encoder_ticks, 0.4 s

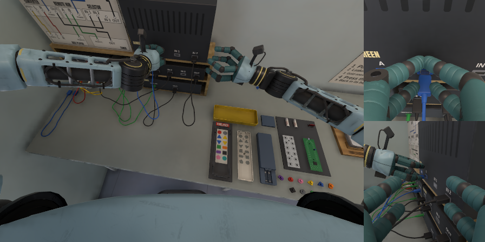R joints 49 62 -66 102 3 29 155, 543 -107 1081, 44 90 5, 90 -44 0, 49, tips 19 -33 131, 19 33 131, -19 33 131, -19 -33 131. L joints 101 39 -118 112 11 -58 -166, 624 102 1053, 92 -13 -36, -14 -99 -1, 0, tips 19 4 129, 19 -5 130, -19 -13 131, -19 14 131. Torso joints 732. Base. Head 0 60. Camera 120 -1 1414, 49 0 -87, 0 -100 0
2603,2752,1296,3209,2084,2375,3806,49,19,-33,131,19,33,131,-19,33,131,-19,-33,131,3194,2489,707,3317,2176,1392,159,0,19,4,129,19,-5,130,-19,-13,131,-19,14,131,732,0,0,2048,2049,2734

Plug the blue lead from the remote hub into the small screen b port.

2603,2752,1295,3208,2084,2375,3807,49,19,-33,131,19,32,131,-19,32,131,-19,-32,131,3194,2488,707,3314,2176,1394,159,0,19,-15,118,19,25,108,-19,24,108,-19,-21,109,732,0,0,2048,2048,2734
